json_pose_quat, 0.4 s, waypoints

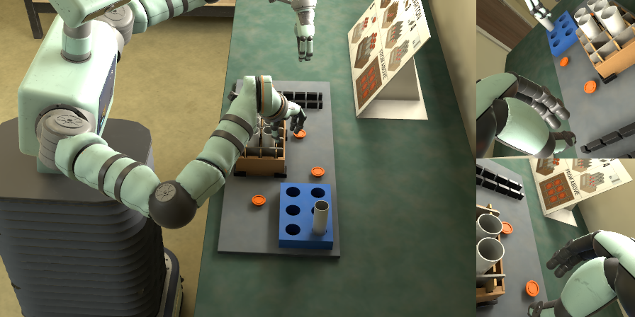R 561 -91 164, 2 3 -100, 71 71 3, 40, tips 13 13 104, 20 66 105, 6 65 105. L 598 217 173, 0 0 -100, -27 96 0, 12, tips 12 -27 104, 20 -52 105, 5 -52 105. Base. Camera 544 -1227 1146, -6 73 -68, 100 7 -2
{"right": {"position": [0.561, -0.091, 0.164], "rotation": [0.003, 0.383, 0.924, 0.016], "gripper": 0.040, "thumb": [0.013, 0.013, 0.104], "index": [0.020, 0.066, 0.105], "middle": [0.006, 0.065, 0.105]}, "left": {"position": [0.598, 0.217, 0.173], "rotation": [0.001, 0.135, -0.991, -0.001], "gripper": 0.012, "thumb": [0.012, -0.027, 0.104], "index": [0.020, -0.052, 0.105], "middle": [0.005, -0.052, 0.105]}, "base": [0.000, 0.000, 0.000]}

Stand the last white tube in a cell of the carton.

{"right": {"position": [0.624, -0.231, 0.161], "rotation": [-0.001, 0.384, 0.923, 0.002], "index": [0.020, 0.065, 0.105], "middle": [0.006, 0.066, 0.105]}, "left": {"gripper": 0.013}}
